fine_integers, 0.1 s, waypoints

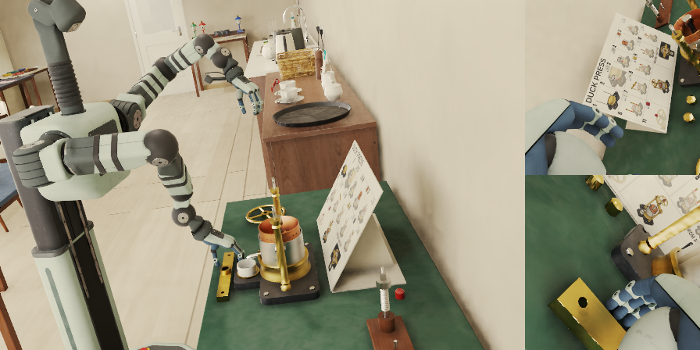R 408 29 14, 0 -1 -100, 98 21 0, 53, tips 13 7 104, 18 72 106, 3 72 105, -10 73 102. L 448 371 382, 0 0 -100, -91 42 0, 39, tips 12 -14 104, 20 -65 106, 5 -65 105, -9 -34 56. Base. Camera 927 -1211 759, -27 90 -34, 96 23 -15
40755,2899,1444,19720,24413,-72,5259,1288,668,10432,1760,7194,10554,307,7180,10514,-1045,7256,10237,44794,37052,38184,16882,-26470,-14,3866,1249,-1374,10443,1957,-6496,10559,537,-6503,10534,-860,-3373,5553,0,0,0

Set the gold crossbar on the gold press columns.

40814,2870,1456,19724,24400,-55,5289,1297,646,10431,1756,7213,10554,311,7199,10517,-1041,7275,10237,44846,37032,38175,16884,-26473,-22,3927,1268,-1399,10449,1960,-6492,10561,534,-6518,10538,-862,-3372,5563,22,-18,-4
